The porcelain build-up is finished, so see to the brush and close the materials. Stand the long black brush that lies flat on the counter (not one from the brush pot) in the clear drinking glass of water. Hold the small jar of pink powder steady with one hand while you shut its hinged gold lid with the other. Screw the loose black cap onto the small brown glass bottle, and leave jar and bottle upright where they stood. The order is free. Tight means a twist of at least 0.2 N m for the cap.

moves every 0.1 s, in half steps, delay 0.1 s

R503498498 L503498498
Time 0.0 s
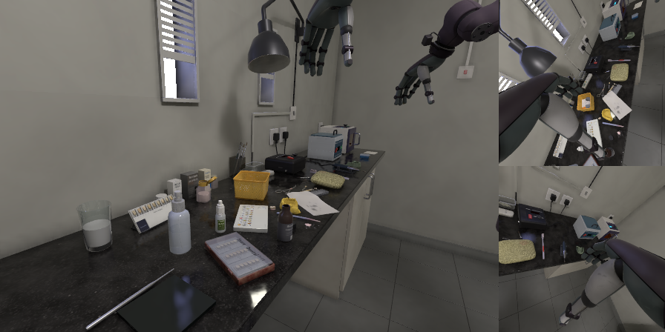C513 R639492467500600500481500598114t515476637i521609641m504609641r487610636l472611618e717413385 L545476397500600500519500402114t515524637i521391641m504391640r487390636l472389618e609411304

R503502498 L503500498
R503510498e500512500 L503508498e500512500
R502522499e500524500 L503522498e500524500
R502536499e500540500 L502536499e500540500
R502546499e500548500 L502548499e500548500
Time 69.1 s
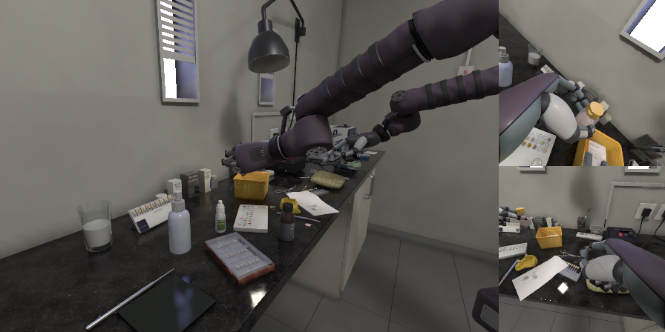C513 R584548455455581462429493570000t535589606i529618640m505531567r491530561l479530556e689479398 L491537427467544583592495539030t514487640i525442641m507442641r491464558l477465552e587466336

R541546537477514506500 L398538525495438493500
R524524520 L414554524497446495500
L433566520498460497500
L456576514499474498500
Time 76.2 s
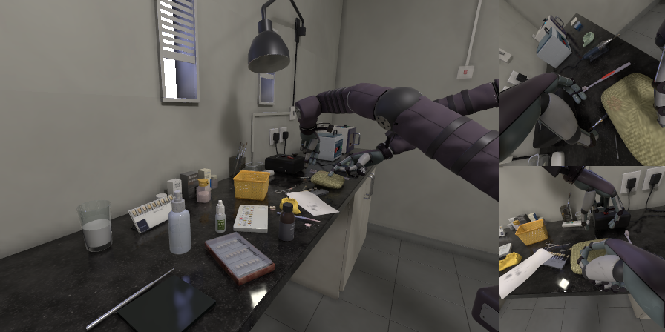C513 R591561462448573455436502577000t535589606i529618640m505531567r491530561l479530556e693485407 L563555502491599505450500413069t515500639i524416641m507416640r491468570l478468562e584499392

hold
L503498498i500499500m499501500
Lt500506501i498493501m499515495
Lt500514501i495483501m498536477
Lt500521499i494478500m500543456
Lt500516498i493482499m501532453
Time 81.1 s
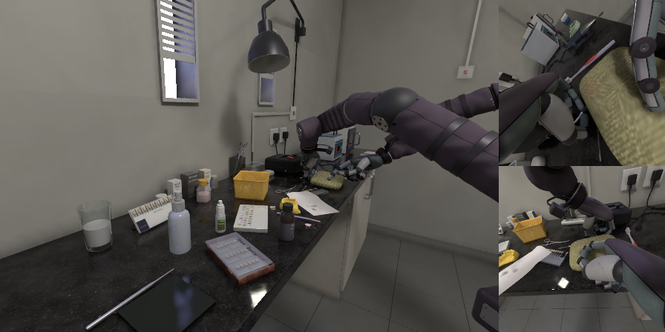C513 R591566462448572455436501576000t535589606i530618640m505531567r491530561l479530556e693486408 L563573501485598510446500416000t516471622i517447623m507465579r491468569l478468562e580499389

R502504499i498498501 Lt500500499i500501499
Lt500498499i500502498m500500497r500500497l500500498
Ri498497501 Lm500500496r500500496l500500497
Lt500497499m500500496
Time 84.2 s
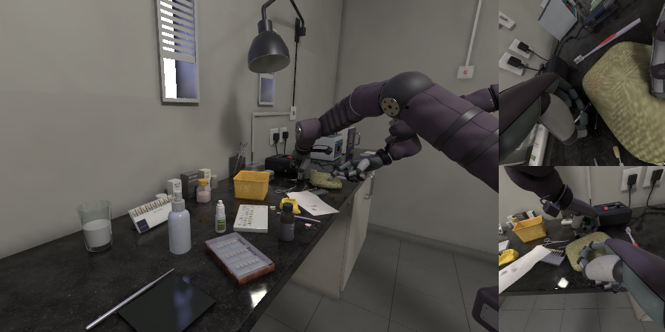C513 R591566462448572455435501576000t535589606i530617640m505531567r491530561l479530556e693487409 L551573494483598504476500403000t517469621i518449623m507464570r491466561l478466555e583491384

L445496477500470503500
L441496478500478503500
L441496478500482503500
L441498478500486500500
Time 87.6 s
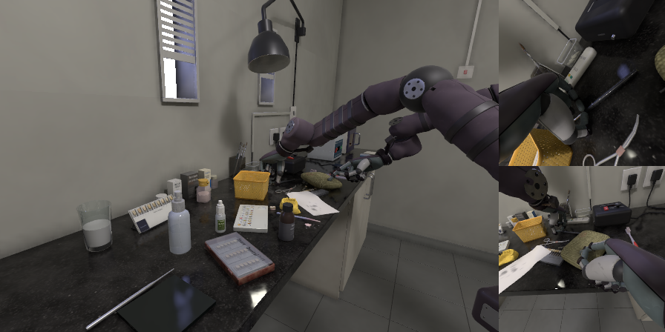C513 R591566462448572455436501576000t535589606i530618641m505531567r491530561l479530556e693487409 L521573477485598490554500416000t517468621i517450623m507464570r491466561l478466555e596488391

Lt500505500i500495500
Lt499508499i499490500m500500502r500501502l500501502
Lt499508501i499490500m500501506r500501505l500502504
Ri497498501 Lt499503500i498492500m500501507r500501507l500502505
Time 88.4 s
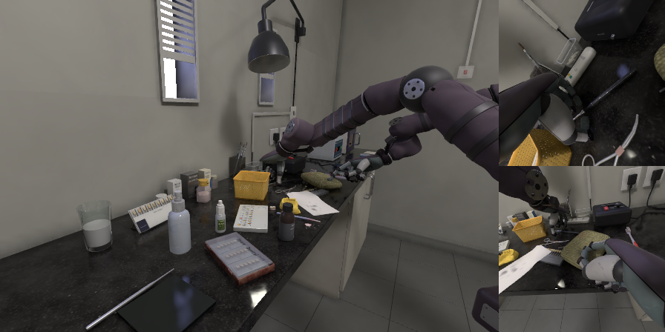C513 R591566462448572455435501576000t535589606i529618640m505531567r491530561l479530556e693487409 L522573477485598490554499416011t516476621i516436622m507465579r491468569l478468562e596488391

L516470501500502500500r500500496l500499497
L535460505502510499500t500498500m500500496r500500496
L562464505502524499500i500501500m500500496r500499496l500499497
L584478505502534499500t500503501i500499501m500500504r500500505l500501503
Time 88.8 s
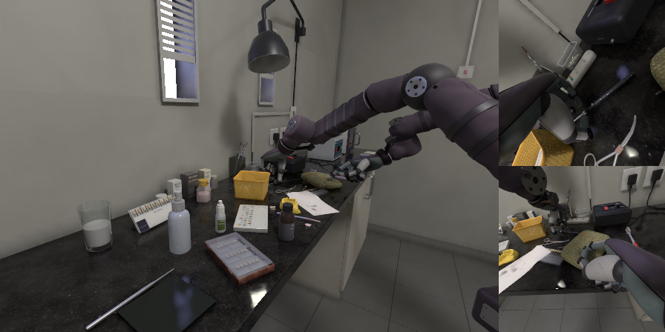C513 R591566462448572455435501576000t535589606i529618640m505531567r491530561l479530556e693487409 L523571478485598490553499415006t516474621i516440621m507465576r491467566l478467560e597486389

Ri497497501 L598488504502542496500
L598498504502542496500l500501504
L592504506502538496500
L579510508500532497500
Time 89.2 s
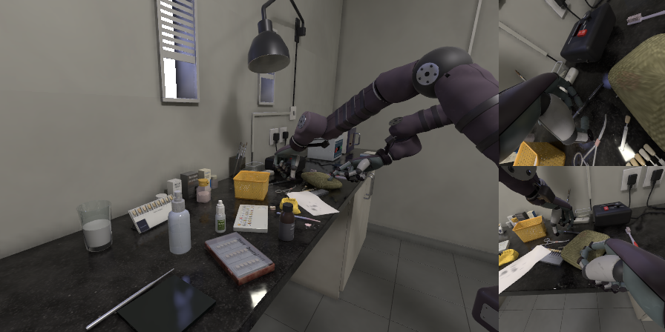C513 R591566462448572455435501576000t535589606i529617640m505531567r491530561l479530556e693487409 L538568479485599495533500406009t516476622i517439622m507465579r491468570l478468562e597480383

Ri497498501 L563514510500526497500
L547516511500520497500
L536508514502516499500
L530500518502518499500
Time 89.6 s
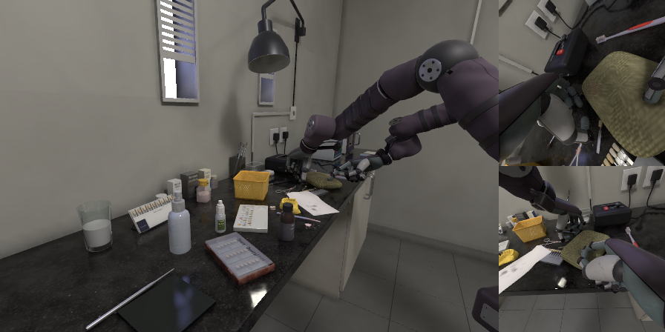C513 R591566462448572455435501576000t535589606i529617640m505531567r491530561l479530556e693487409 L548570481485599497518500402009t516477622i517439622m507465579r491468570l478468562e597478380

L523494523500524500500
L516492523500530500500
L516490526500534500500i499500501
L516492526500536500500
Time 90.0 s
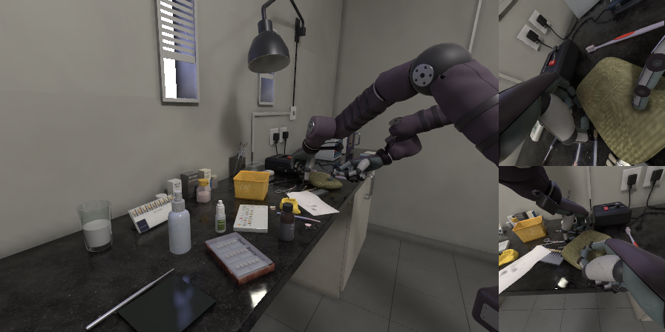C513 R591566462448572455436501576000t535589606i529617640m505531567r491530561l479530556e693487409 L553570485485599499504500400009t516477622i516439622m507465579r491468570l478468562e593480380

L518494526500536500500
L519496523502536499500i500501500
L520496522502536499500
R502502499499500498500 L517496517500530497500i500501499
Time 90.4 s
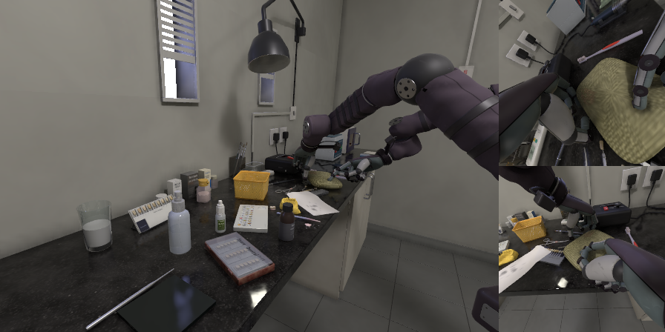C513 R591566463447572455436501577000t535589606i529618640m505531567r491530561l479530556e693487409 L556570489485599502483500401009t516477622i516439623m507465579r491468570l478468562e587485381

hold
hold
hold
hold
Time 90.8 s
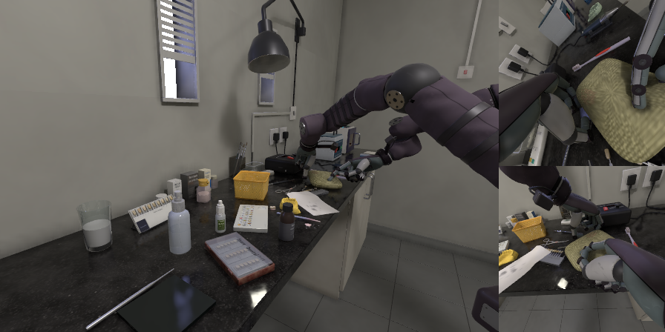C513 R591566463447572455436500577000t535589606i529617640m505531567r491530561l479530556e693487409 L558570492487599504471500404009t516477622i516440623m507465579r491468570l478468562e583488382

hold
L510498508501512502500
Ri498498501 L518496515500524503500
L524496520498534501500i500499500
L527498520500538500500
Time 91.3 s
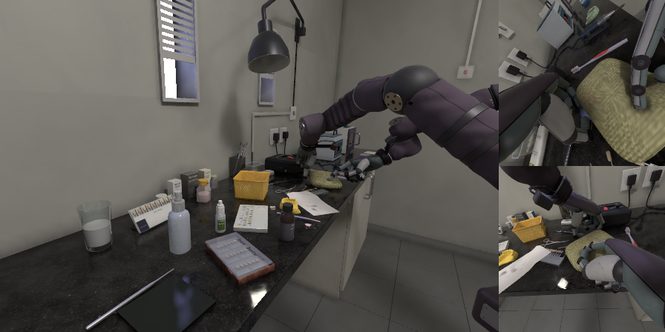C513 R591566463447572455436500577000t535589606i529617640m505531567r491530561l479530556e693487409 L559569493487599505466500406009t516477622i516440623m507465579r491468570l478468562e582490382

L530498518500538500500
L528498515500538500500
Ri498498500 L526498513500534500500
L519496509500526500500
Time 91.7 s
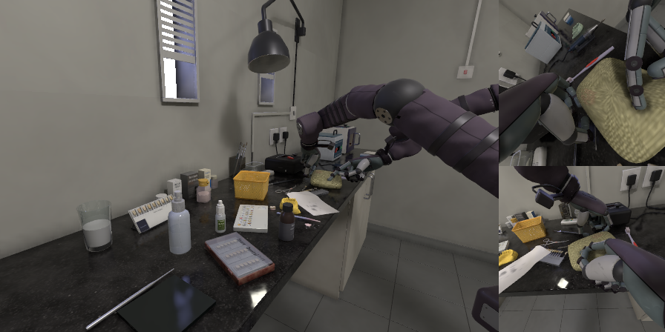C513 R591566463447572456436500577000t535589606i529618640m505531567r491530561l479530556e693487409 L563569496488599507446500416010t516477622i516439623m507465579r491468570l478468562e580496386

L503490500500506500500
L481480491500486500500i500501500
Ri498498501 L463476479500464500500
L457476469500448500500
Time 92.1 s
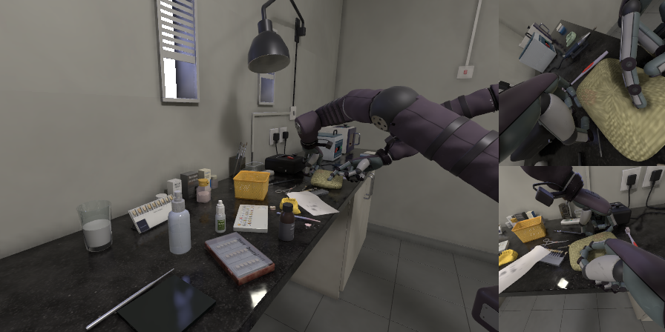C513 R591567463447572455436500577000t535589606i530617640m505531567r491530561l479530556e693487409 L564568497488599508440499420010t516477622i516439623m507465579r491468570l478468562e579498387

L455482463500438500500
L456486462501432502500
L459492465501430502500
L461496471502428503500
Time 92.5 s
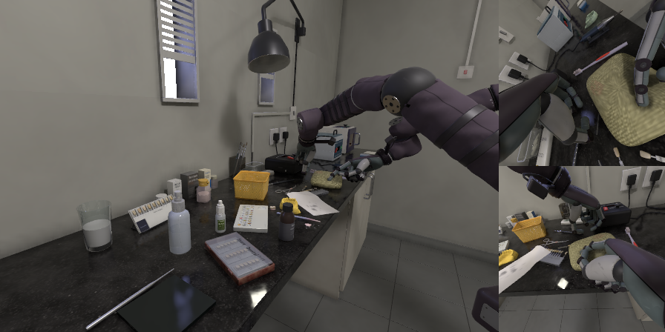C513 R591566463447572455436500577000t535589606i530618640m505531567r491530561l479530556e693487409 L557566493487599504464499407009t516477622i516440623m507465579r491468570l478468562e583489382

Ri498497502 L462500480501426504500
L461502490499426506500
L462504505499424506500
L460506516499424508500
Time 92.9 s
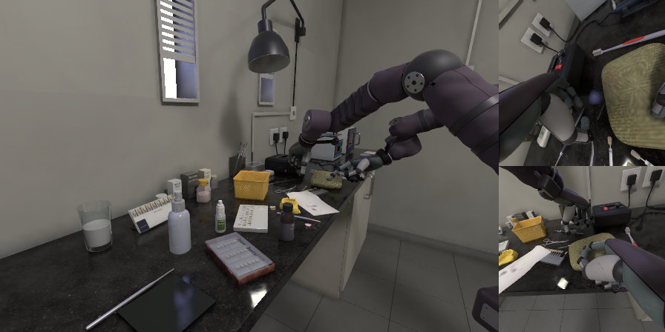C513 R591566463447572455436500577000t535589606i530618640m505531567r491530561l479530556e693487409 L550566488485599499505499400009t516477622i516440623m507465579r491468570l478468562e593482382

Ri497497501 L464504522499430508500
L471504521499442508500
L481500515500464507500
L491500509499482506500
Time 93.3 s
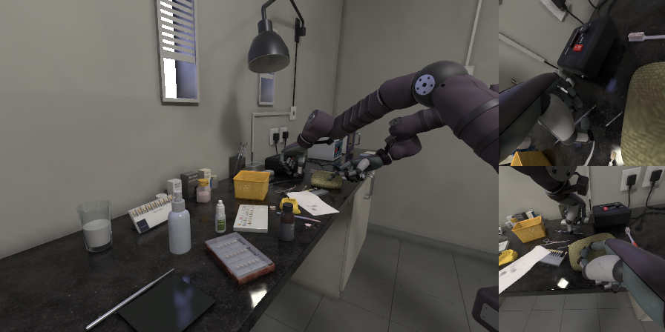C513 R591566463447572455436500577000t535589606i530617641m505531567r491530561l479530556e693487409 L543567490485599491545499411009t516477622i516440623m507465579r491468570l478468562e605486393

hold
Ri497498500
hold
hold
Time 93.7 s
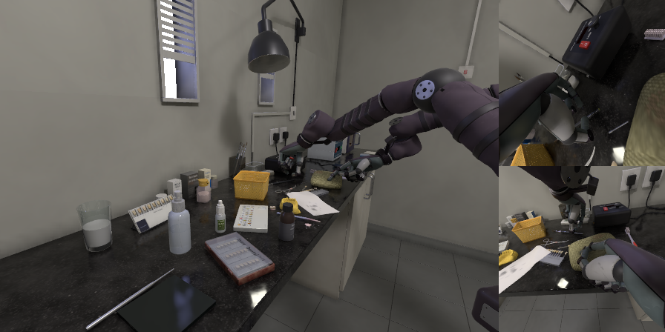C513 R591566463447572456436500577000t535589606i529617640m505531567r491530561l479530556e693487409 L541567491484598489556500417009t516477622i516440623m507465579r491468570l478468562e607488396

L502512496500502500500
Ri498497501 L503524493502504499500
L503532493
L502530496
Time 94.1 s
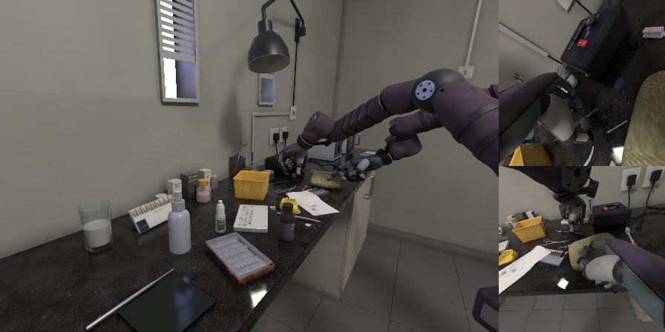C513 R591566463447572455436500577000t535589606i529618640m505531567r491530561l479530556e693487409 L542569491484598489555500416009t516477622i516440623m507465579r491468570l478468562e607488396

L502520496500502500500
hold
hold
hold
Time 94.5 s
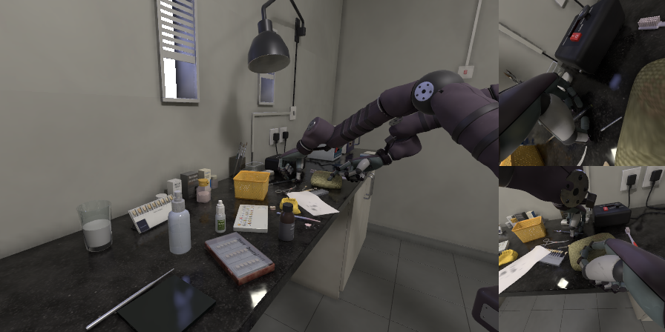C513 R591566463447572455436500577000t535589606i529617640m505531567r491530561l479530556e693487409 L542573491484598490554500416009t516477622i516440622m507465579r491468570l478468562e607489397

Lt500495500i500505500
hold
Ri498498502
Li500505500
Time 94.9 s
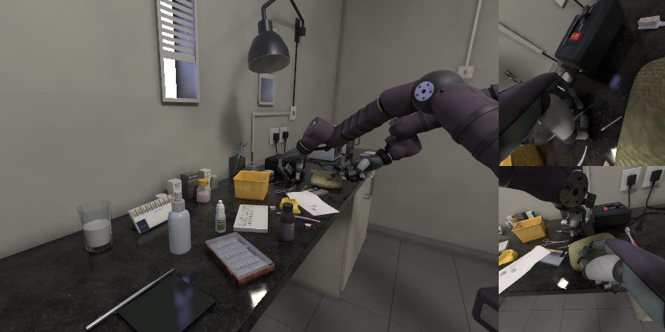C513 R591566463447572455436500577000t535589606i529617640m505531567r491530561l479530556e693487409 L542573491484598490554500416004t516473622i516443622m507465579r491468570l478468562e607489397

Lt500499500
Lt500499500i500505500
Lt501497500i501505500
Ri497497500 Lt501496500
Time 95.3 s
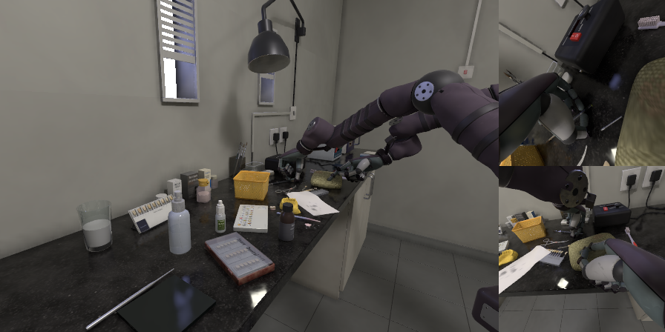C513 R591566463447572456436500577000t535589606i530618641m505531567r491530561l479530556e693487409 L542573491484598490554500416000t516471622i517448623m507465579r491468570l478468562e607489397

Li501505500
R505492497 Lt500500499i500501499
R511470495 Lt500499498i500502498m500500497r500500497l500500498
R522446490i498498501 Lm500500496r500500496l500500497
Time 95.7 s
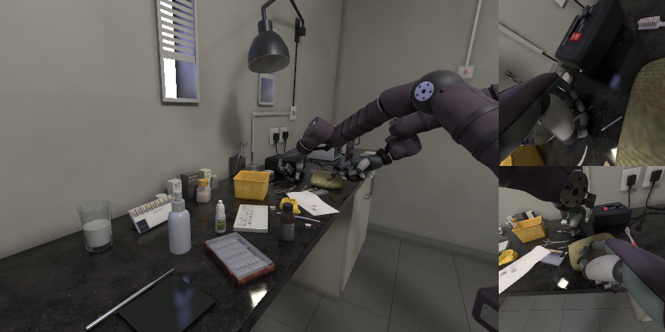C513 R591566463447572455436500577000t535589606i529617640m505531567r491530561l479530556e693487409 L542573491484598490554500416000t517469622i518450623m507465579r491468570l478468562e607489397

R536426482 Lt500497499i500503499m500500496
R554420469i501500500 L502494499m500500496r500500496l500499497
R574428453i502502500 L502488499t500498500m500500496l500499497
R591442441i502502499 L502480499r500499497l500499497
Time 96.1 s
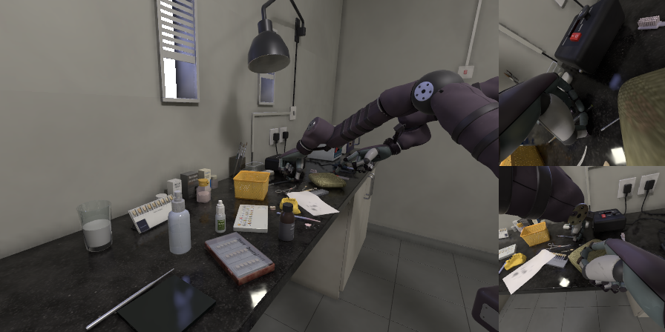C513 R598555459448572455436501577000t535589606i528616641m505531567r491530561l479530556e698480404 L542573491484598490554500416000t517469621i517451622m507465574r491468565l478468558e607489397

R602452436 L502470499t500497500m500499497r500499498l500499497
R603456435 L502464499
R602458433 L502460499t500497499i500504499r500499498
R592462440 L503458498
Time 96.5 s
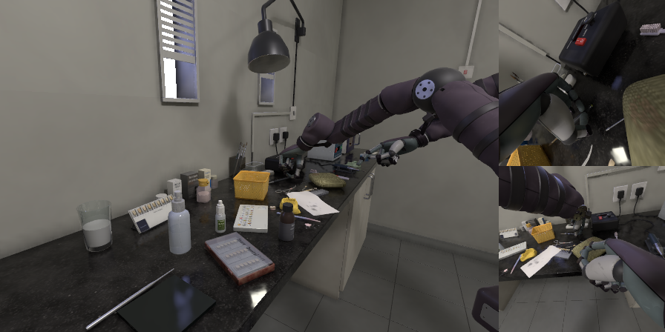C513 R614547449447572455436501577000t535589606i529617640m505531567r491530561l479530556e712469395 L542569491484598490554500416000t517469622i517451623m507464570r491467563l477466555e607488396

R575470450 L503458498
R552480466 L502464499
Li500503498m499500501r500500501l500500501
hold
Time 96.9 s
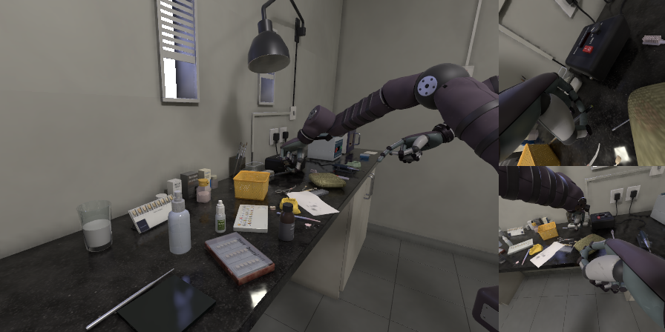C513 R625542442448572455436501577000t535589606i529617640m505531567r491530561l479530556e724463386 L542563491484598490554500416000t517469622i517451623m507464570r491466561l478466555e606486394

L502496499m500500502
Lt500498499r500500501l500500501
hold
L500494497
L500472497
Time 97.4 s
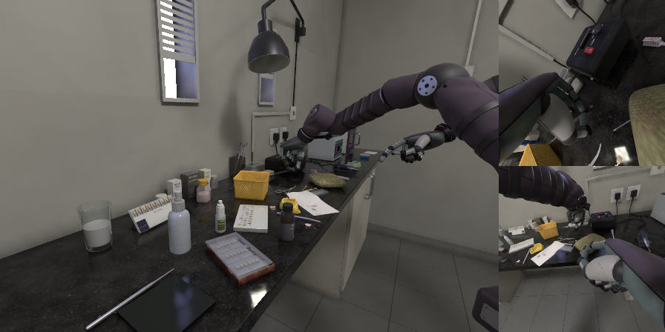C513 R626542441448573455436502577000t535589606i529617640m505531567r491530561l479530556e725462386 L542562491484598490554500416000t516469622i517451623m507464572r491466563l477466557e606486394

L499446496
R503498498 L495418482
L488406462503498500500
L477412428504496502500
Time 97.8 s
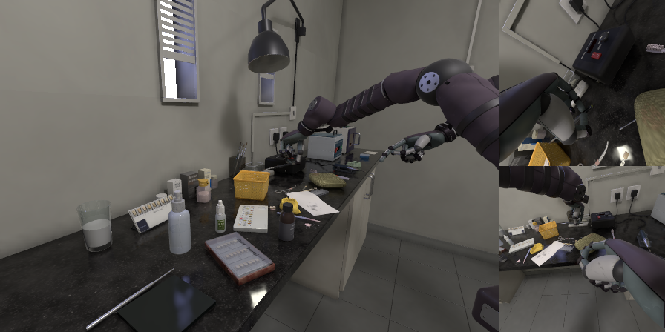C513 R626542441448573455436502577000t535589606i529617640m505531567r491530561l479530556e725462386 L541556490484598490554500416000t516469622i517451623m507464572r491466563l477466557e606484392

L469426400504494502500
L461438381507494503500
L458444373507494503500
L457448369507494503500
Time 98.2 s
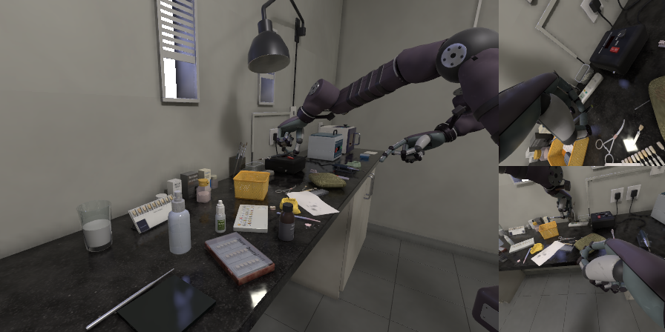C513 R626542441448572455436502576000t535589606i529617640m505531567r491530561l479530556e725462386 L536541474483598493556504417000t516469622i517451623m507464572r491466563l477466557e605473379

L457448369507494503500
L457448369507494503500
R496500498502502499500 L455448370507494503500
R479508495507506493500 L455450370506494501500
